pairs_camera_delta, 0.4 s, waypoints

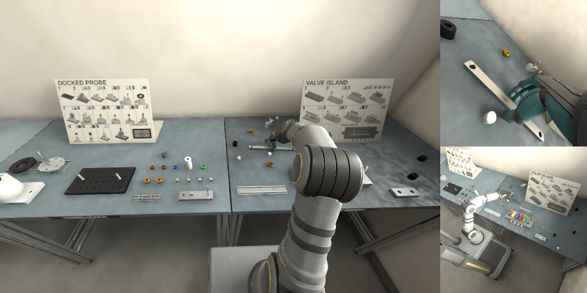R 249 4 770, 0 72 69, 6 -69 72, 31, tips 13 18 105, 18 61 106, 3 61 106. Base. Camera 551, 0 -72 -69

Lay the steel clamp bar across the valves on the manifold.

position x=-1 y=+2 z=+2 rotation rx=+0.0 ry=+0.0 rz=+0.0 grip=-10 thumb thumb_x=-1 thumb_y=+6 thumb_z=+0 index index_x=+0 index_y=-6 index_z=+0 middle middle_x=+0 middle_y=-6 middle_z=+0 | base forward=+0 left=+0 turn_left=+0.0
